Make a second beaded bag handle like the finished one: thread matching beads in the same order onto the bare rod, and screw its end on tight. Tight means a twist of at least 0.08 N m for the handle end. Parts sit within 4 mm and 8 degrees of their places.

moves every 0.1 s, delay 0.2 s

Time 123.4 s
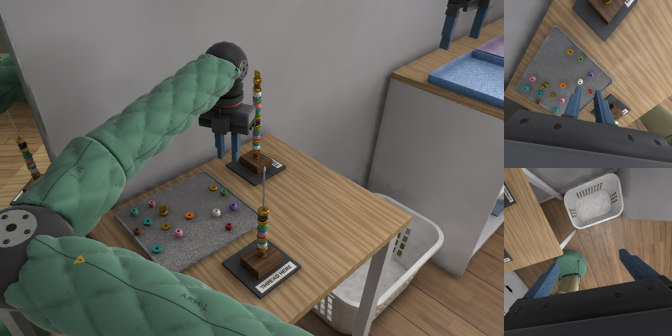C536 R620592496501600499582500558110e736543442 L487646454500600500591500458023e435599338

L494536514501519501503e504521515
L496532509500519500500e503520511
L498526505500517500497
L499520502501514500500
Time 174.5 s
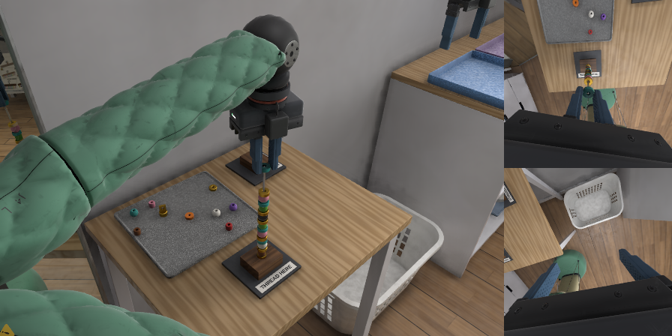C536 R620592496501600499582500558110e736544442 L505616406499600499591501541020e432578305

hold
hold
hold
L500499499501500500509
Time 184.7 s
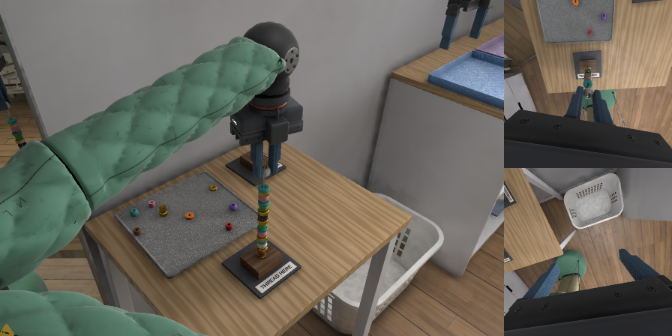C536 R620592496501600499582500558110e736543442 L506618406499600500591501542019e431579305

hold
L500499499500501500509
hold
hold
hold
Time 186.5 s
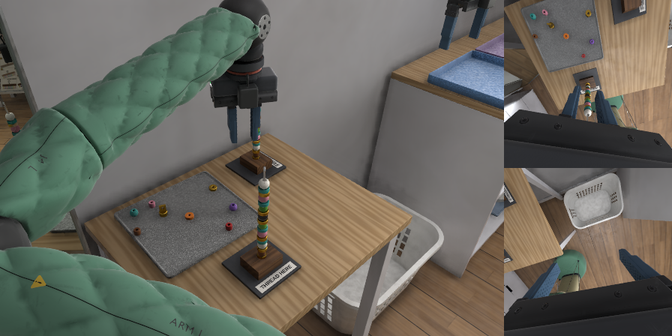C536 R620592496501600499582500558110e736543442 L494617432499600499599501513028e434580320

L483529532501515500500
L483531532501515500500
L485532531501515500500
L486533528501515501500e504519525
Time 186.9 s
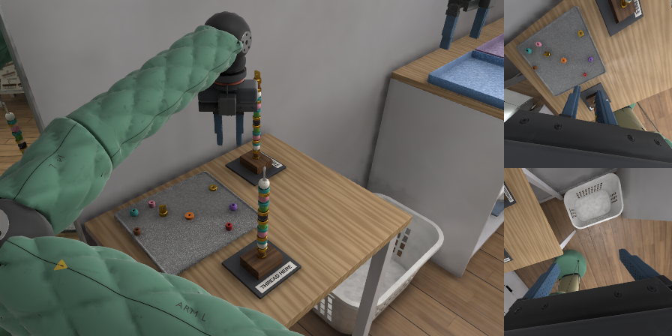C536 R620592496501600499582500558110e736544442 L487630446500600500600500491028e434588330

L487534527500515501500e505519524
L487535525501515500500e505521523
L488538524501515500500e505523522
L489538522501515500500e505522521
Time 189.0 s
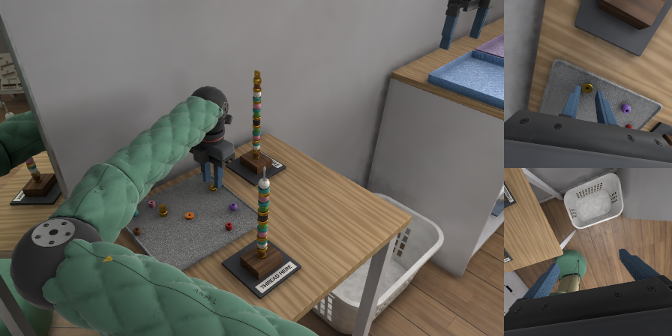C536 R620592496501600499582500558110e736543442 L477676468499600500578501438028e438612347

hold
hold
L500499499500500500497
hold
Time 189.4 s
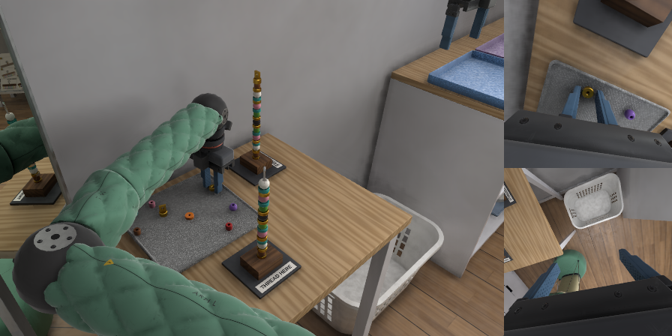C536 R620592496501600499582500558110e736543442 L477678468499600500578501438028e438613347

hold
L500498498500500500497
hold
L500499499501500500497
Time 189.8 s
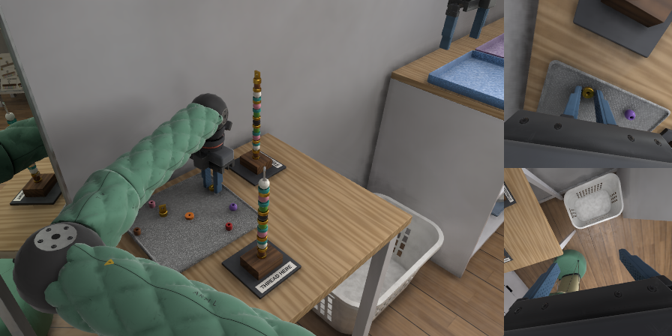C536 R620592496501600499582500558110e736543442 L477678468499600500578500438022e438613347

L500499499
L500499499500500500497
hold
hold
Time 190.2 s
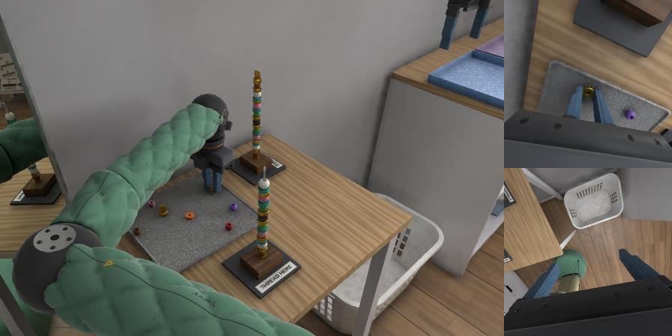C536 R620592496501600499582500558110e736543442 L477678468499600501578501438020e438613347

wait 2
L500493498
L500485498
L501475497e502490503
L503468495500498500500e502485502
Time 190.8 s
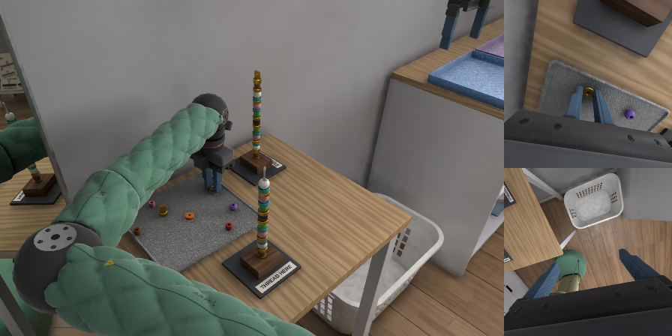C536 R620592496501600499582500558110e736543442 L477675468499600500578501438020e438612347

L505459490500493500500e500482497
L508455485500487500500e499482494
L509454481500485500500e499481493
L509455478500484500500e498482490
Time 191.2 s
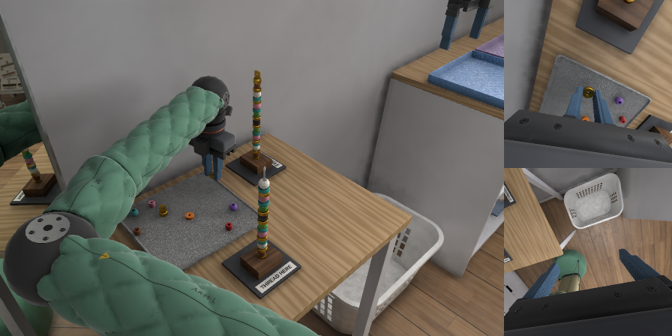C536 R620592496500600499582500558110e736543442 L479662465499600501583501444020e437604344

L509457477500484499500e498482489
L511457474500484499500e498481488
L512460471499484500500e499483487
L514461471499484500500e499483487
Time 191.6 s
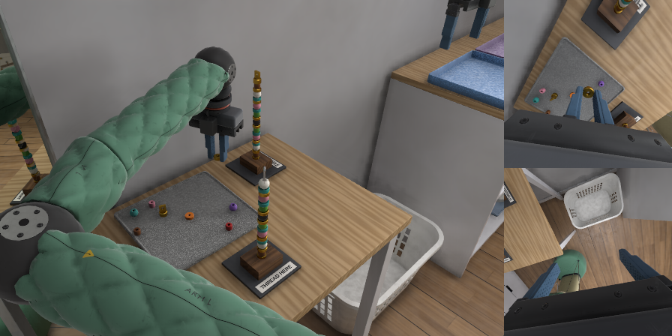C536 R620592496501600499582500558110e736543442 L483643456499600501594501465020e435594336

L515461469500484500500e499483485
L515462467500484500500e498482483
L516467464500484499500e498485483
L516469464500485499500e499486482
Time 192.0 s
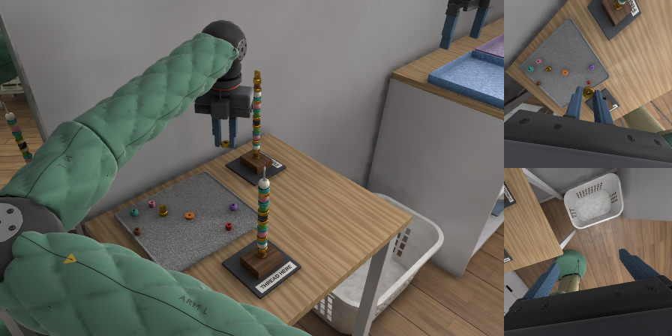C536 R620592496501600499582500558110e736544442 L489625441499600501600501492020e434586328

L518472463499485500500e500487482
L519474461499484500500e500487481
L519477459500484499500e499487479
L518483459500484499500
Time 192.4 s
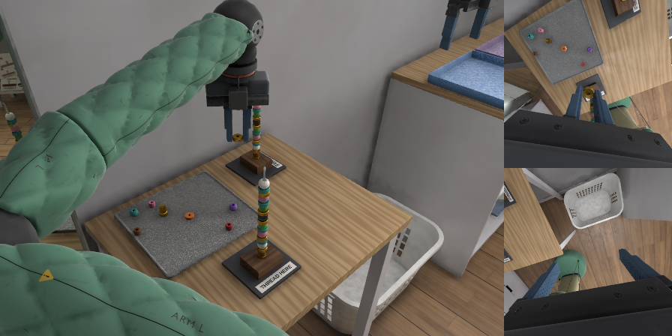C536 R620592496500600499582500558110e736544442 L496614428499600500599501513020e434579317

L517491462499484499500
L515499467499485500500
L511506477500491500500
L507510484
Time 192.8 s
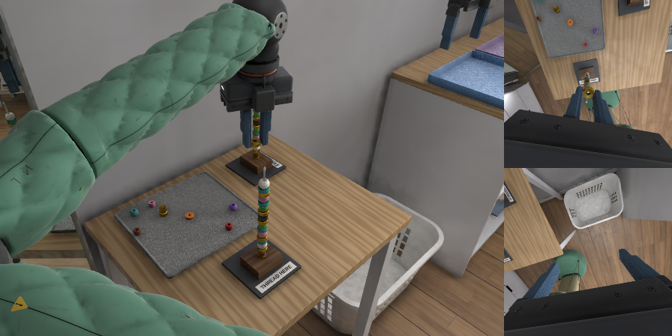C536 R620592496500600499582500558110e736543442 L503608411499600500593501536020e433575308

L503510491499499499500
L501506496
L500502498
hold
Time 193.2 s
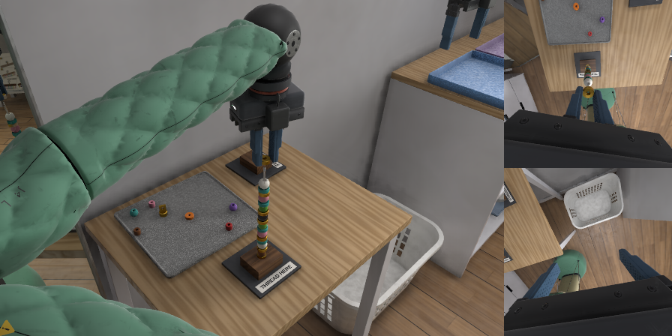C536 R620592496501600499582500558110e736543442 L506612406499600499591501542020e432577305

hold
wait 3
L500499498
L500500498
L500501498
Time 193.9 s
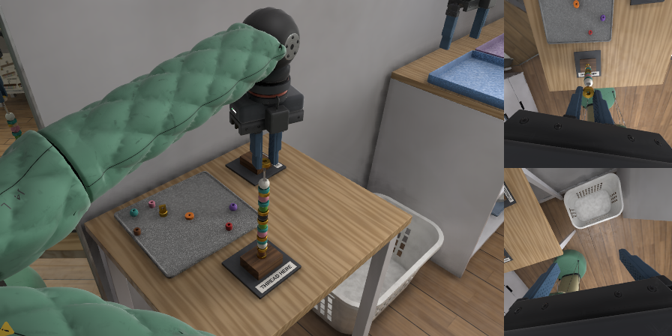C536 R620592496501600499582500558110e736543442 L506613405499600499591501542020e432577305

L500502498
L500502498e500500501
L499502499
L499502499
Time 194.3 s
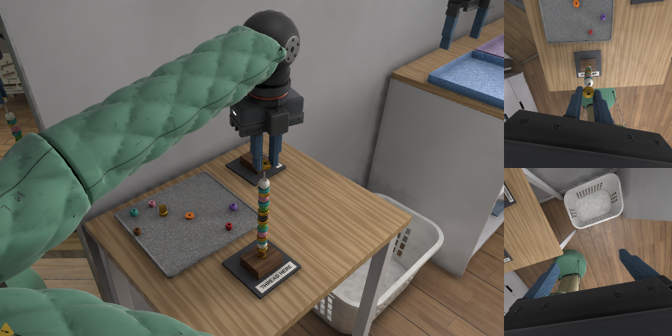C536 R620592496501600499582500558110e736543442 L506614405499600499591501542020e432577305

L500503499
L500503498
L500503498
L500502498
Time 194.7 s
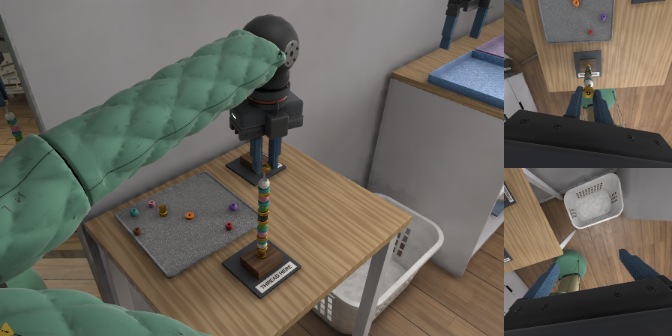C536 R620592496501600499582500558110e736543442 L506616405499600499591501542020e432578305

L500501498
hold
hold
hold
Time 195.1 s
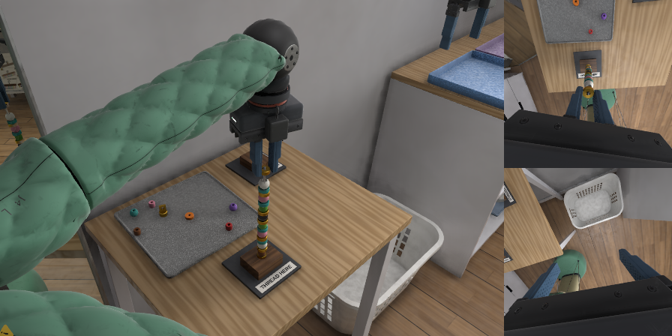C536 R620592496501600499582500558110e736543442 L506617405499600499591501542020e431578304

L500499499501500500509
hold
hold
hold
hold
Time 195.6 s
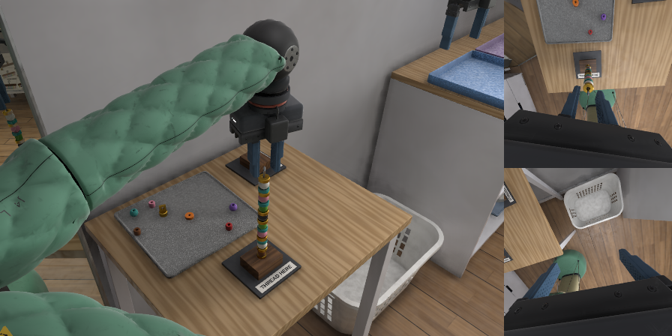C536 R620592496501600499582500558110e736543442 L506617405499600500591501542029e431578304

hold
L499493498
L497487499
L490483502
L480482505500500500503
L468490509500499500500
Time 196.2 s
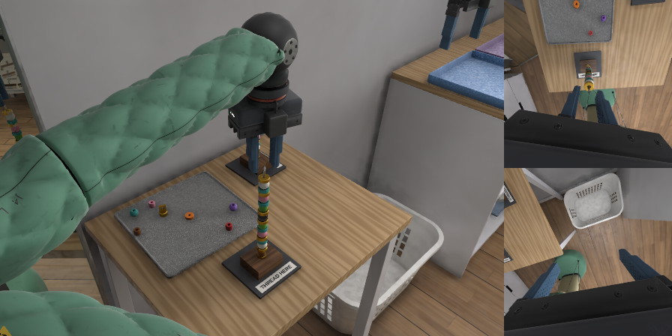C536 R620592496500600499582500558110e736543442 L503611406499600500591500542029e432577304

L459500512500498500500e497508496
L456510513500497500497e497511496
L458516512500497501500e496514498
L459521512500497501500e495516499
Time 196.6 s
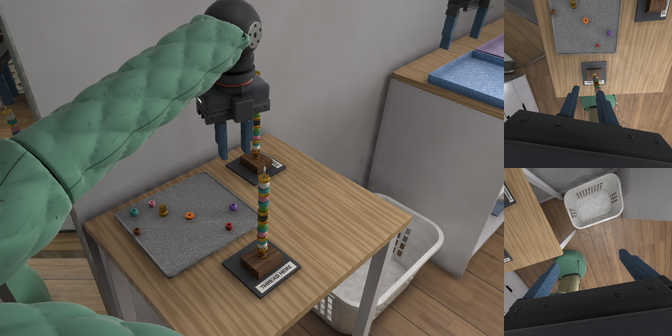C536 R620592496501600499582500558110e736543442 L485613412500600500590500545032e430580301

L461522512501497501500e496515500
L462525511501497500497e496517500
L463526510500497500500e496517502
L464528510500497501500e496516503
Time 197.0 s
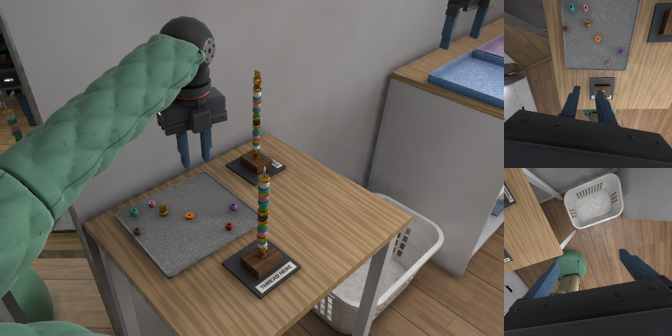C536 R620592496500600499582500558110e736544442 L468623418500600499587500548026e429586299

L465531510501497501497e497516504
L467532510501498500500e497517505
L469533509500497500500e498517507
L471535509500497501500e498517508
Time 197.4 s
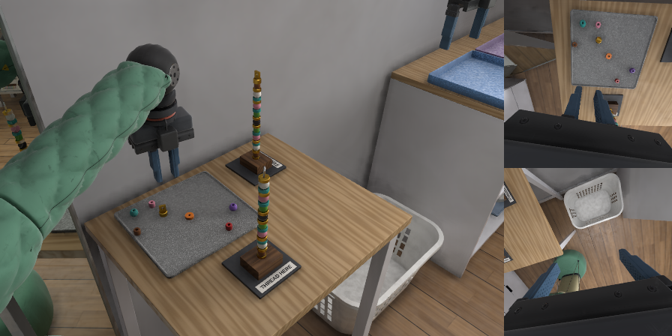C536 R620592496501600499582500558110e736544442 L455636422500600499586500551023e427593299

L472536508501497501500e498517508
L474537507501497500500e498516508
L477538506500497500500
L482536505500498501500
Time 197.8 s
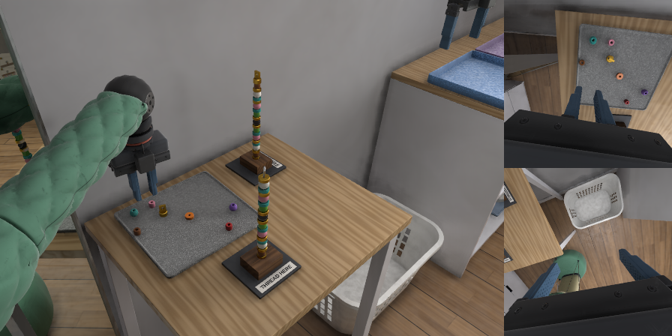C536 R620592496501600499582500558110e736544442 L443652427500600499583500556023e426599300

L487530503501498501500
L491524501501497500500
L496519500
L499512499
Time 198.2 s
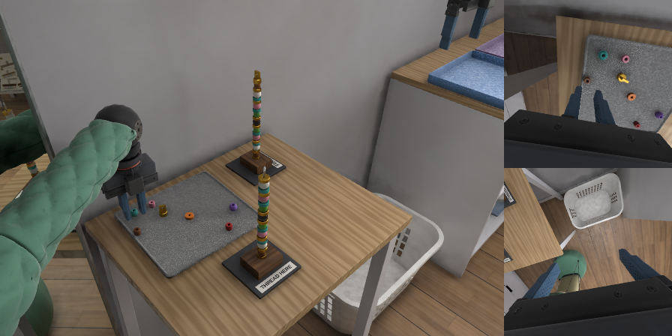C536 R620592496501600499582500558110e736544442 L436666429500600499581501559023e426606302

L500506499
Le501498506
hold
hold
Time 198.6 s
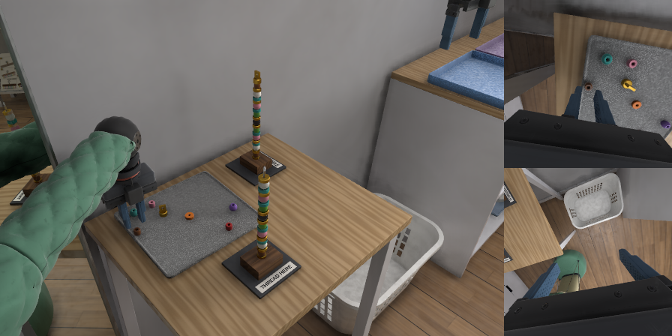C536 R620592496501600499582500558110e736544442 L436670429500600500581500559023e426607302

L500498499
hold
L500499499500499500500
hold
hold
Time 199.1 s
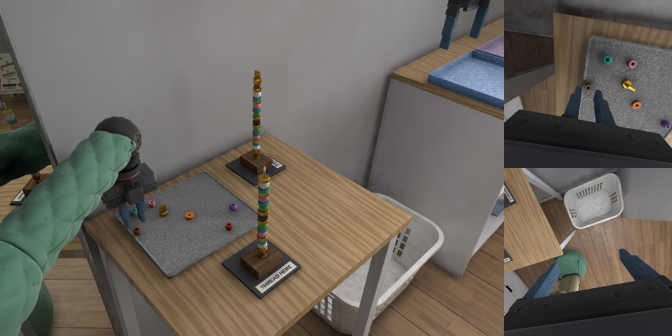C536 R620592496501600499582500558110e736544442 L436670429500600500581501559023e426606302

L501503499
L501508499
L501512498
L501513498
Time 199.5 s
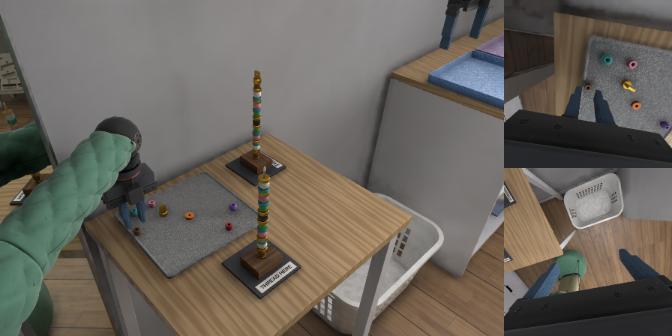C536 R620592496501600499582500558110e736544442 L436671429500600500580501560023e426607302

L501510499
L500505499
L500501499
hold
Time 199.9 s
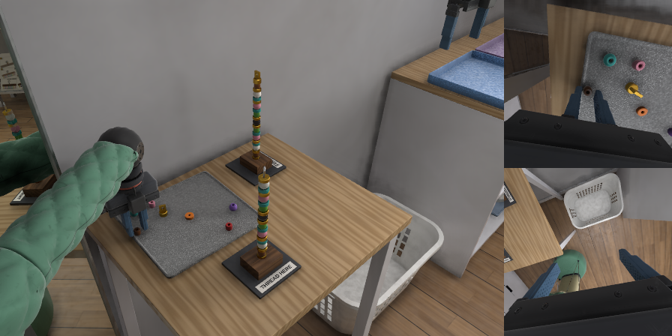C536 R620592496501600499582500558110e736544442 L436676429500600499580501560023e426609302

L500498499500500500497
L500499499
L500499499500500500497
hold
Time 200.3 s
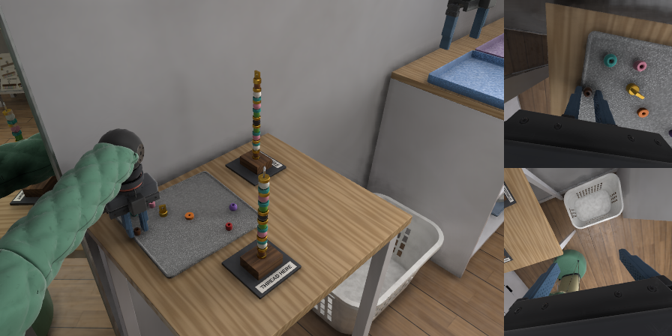C536 R620592496501600499582500558110e736544442 L436677429500600499580501560020e426609302

L500498499500500500497
hold
L501499499501500500497
hold
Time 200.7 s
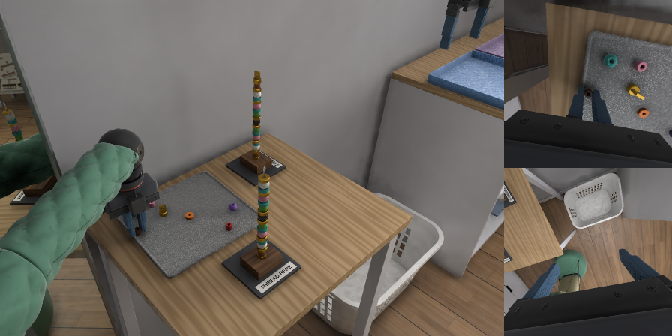C536 R620592496501600499582500558110e736544442 L436677429500600499580501560015e426609303

L500499499
hold
hold
hold
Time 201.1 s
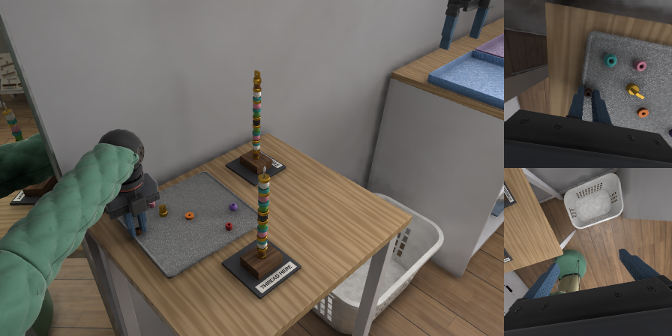C536 R620592496501600499582500558110e736544442 L436677429500600500580500560015e426609302

L500493499
L501486499
L503477498
L505470497
L508462496499501500500e501485503
